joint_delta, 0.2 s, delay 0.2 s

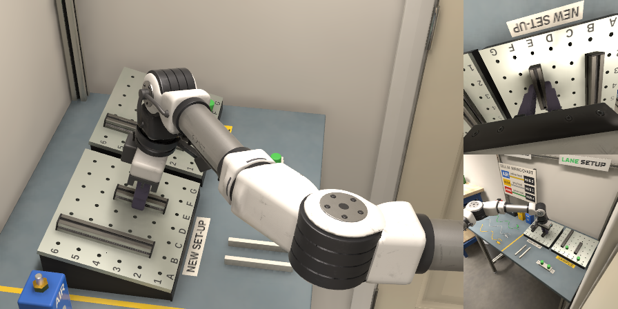R joints -15 99 96 74 92 78 125, 865 -241 67, 26 -3 -97, 10 100 0, 19. Torso joints 611. Camera 690 610 882, 3 -76 -64, -100 -4 1

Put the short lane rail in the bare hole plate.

R500499501499501499500513
